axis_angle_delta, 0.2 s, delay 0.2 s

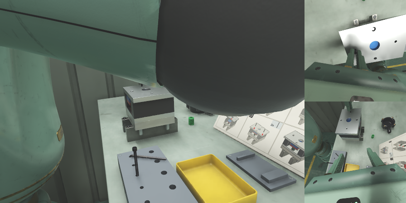R 511 -116 248, -23 67 -70, 95 32 0, 70. L 417 179 183, 0 0 -100, -43 -90 1, 9. Base. Camera 265 -479 287, 26 92 -27, 95 -29 -7

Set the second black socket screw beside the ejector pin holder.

right position: 0.0 0.0 0.0
left position: 0.0 0.0 3.0; rotation: 0.28 -0.95 0.11 0.1; gripper: 0.0
base: 0.0 0.0 0.0
